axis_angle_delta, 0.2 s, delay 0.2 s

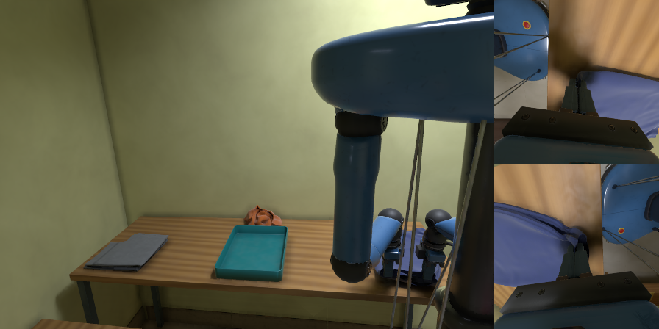R 346 -58 56, 13 4 -99, -99 -1 -13, 4. L 352 70 56, 14 -3 -99, 99 1 14, 6. Base. Camera -693 332 746, 95 21 -25, 19 -98 -7

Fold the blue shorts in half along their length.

right position: 0.0 0.0 0.1; rotation: -0.97 0.20 -0.15 0.3; gripper: 0.0
left position: 0.0 0.1 0.2; rotation: 0.70 0.72 0.02 0.4; gripper: 0.5
